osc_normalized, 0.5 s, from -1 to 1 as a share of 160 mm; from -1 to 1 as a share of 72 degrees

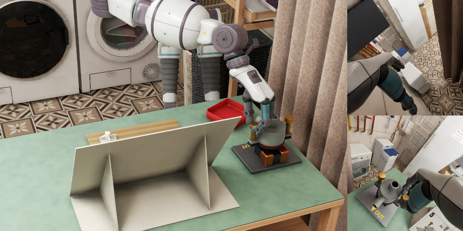R 878 46 139, 1 -2 -100, 87 49 0, 16, tips 22 40 153, 34 75 154, 8 77 154. L 572 775 200, 0 0 -100, -100 0 0, 119, tips 21 13 152, 30 -130 154, 6 -130 154. Camera 2231 -368 1035, -84 11 -53, 12 99 2

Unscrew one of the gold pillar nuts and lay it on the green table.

[-0.002, -0.004, 0.015, 0.002, -0.001, 0.147, 0.95, -0.011, -0.140, 0.045, 0.015, 0.061, 0.017, 0.001, 0.071, 0.028, 0.001, -0.002, 0.000, 0.000, 0.000, 0.000, -1.00, 0.000, 0.000, 0.000, 0.000, 0.000, 0.000, 0.000, 0.000, 0.000]
